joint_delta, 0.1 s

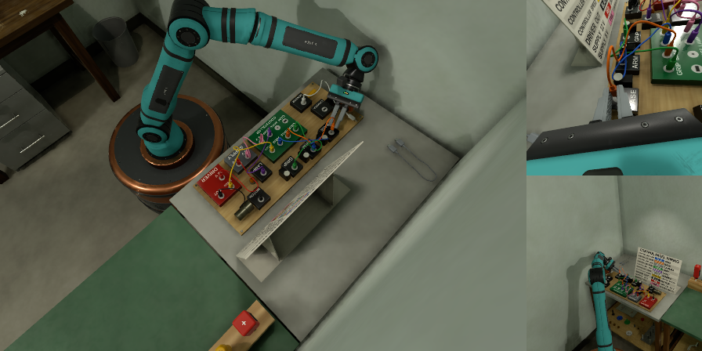R joints -55 26 86 -47 97 -56, 618 521 63, 38 -72 -58, -88 -47 0, 11. Camera 1059 23 1019, -39 18 -90, 55 84 -7

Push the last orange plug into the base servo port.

R503509492508517511489
